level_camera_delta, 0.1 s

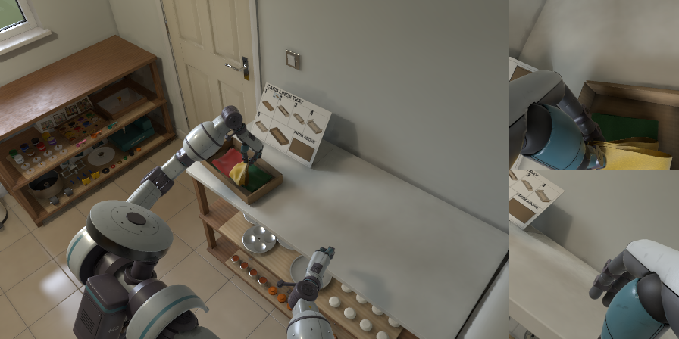R 180 1417 880, 28 84 47, 44 -55 72, 61, tips 22 17 153, 30 99 155, 6 99 155. L -108 1366 1429, -24 97 2, -97 -24 10, 0, tips 21 -47 155, 30 -67 156, 6 -66 156. Base. Camera 2293, -4 71 71, 100 6 0

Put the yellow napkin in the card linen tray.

R500500500t499500500i500500500m500500500 L510511497500500500500t501483495i499511496m501507497 B500500500
